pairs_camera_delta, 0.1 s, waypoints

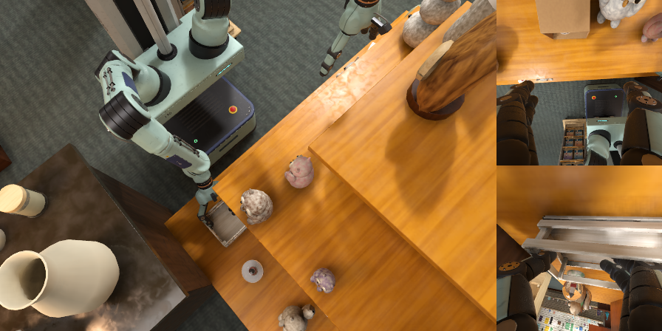R -111 207 1257, 28 77 58, 83 -49 26, 80, tips 0 -52 177, 15 51 178, -15 51 178. L 281 -326 863, 7 31 95, -74 66 -16, 152, tips 0 92 177, 15 -91 178, -15 -91 178. Camera 1301, -7 -31 -95

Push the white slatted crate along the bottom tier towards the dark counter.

R: position x=-21 y=-4 z=+5 rotation rx=-0.2 ry=+0.2 rz=+0.0 grip=+1 thumb thumb_x=+0 thumb_y=-1 thumb_z=+0 index index_x=+0 index_y=+0 index_z=+0 middle middle_x=+0 middle_y=+0 middle_z=+0 | L: position x=+0 y=+0 z=+0
